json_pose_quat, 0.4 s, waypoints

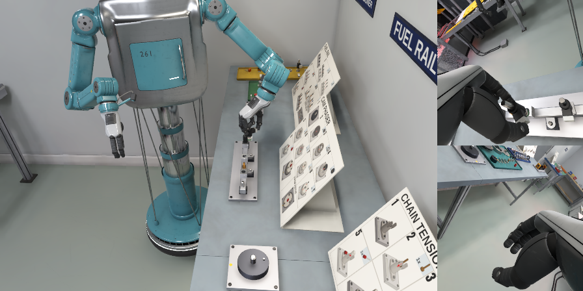R 399 -170 1024, 0 0 -100, 100 0 0, 37, tips 15 21 124, 21 73 125, 4 73 125. L 397 298 1028, -7 9 -99, -27 96 10, 21, tips 16 -20 124, 16 -66 125, 7 -45 62. Base. Camera 1394 44 1704, -80 11 -58, 17 98 -6
{"right": {"position": [0.399, -0.170, 1.024], "rotation": [0.001, -0.706, -0.708, -0.002], "gripper": 0.037, "thumb": [0.015, 0.021, 0.124], "index": [0.021, 0.073, 0.125], "middle": [0.004, 0.073, 0.125]}, "left": {"position": [0.397, 0.298, 1.028], "rotation": [0.029, 0.140, -0.989, -0.048], "gripper": 0.021, "thumb": [0.016, -0.020, 0.124], "index": [0.016, -0.066, 0.125], "middle": [0.007, -0.045, 0.062]}, "base": [0.000, 0.000, 0.000]}

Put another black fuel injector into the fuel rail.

{"right": {"thumb": [0.016, 0.021, 0.124]}, "left": {"position": [0.416, 0.276, 1.007], "rotation": [0.017, -0.086, -0.994, -0.062], "gripper": 0.005, "thumb": [0.017, -0.039, 0.120], "index": [0.018, -0.047, 0.119]}}
